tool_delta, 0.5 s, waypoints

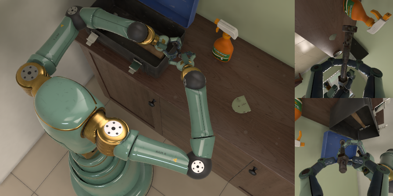R 42 1067 567, -22 52 82, -97 0 -26, 26, tips 0 -19 85, 0 18 85. L 43 1090 591, 81 58 -12, 53 -62 57, 3, tips 0 9 84, 0 -5 84. Camera 1337, -6 93 36, 100 6 0

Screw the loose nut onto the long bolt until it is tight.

R501500500500500423489t500506500i500495500 L500500500500500500497t500486489i500521479
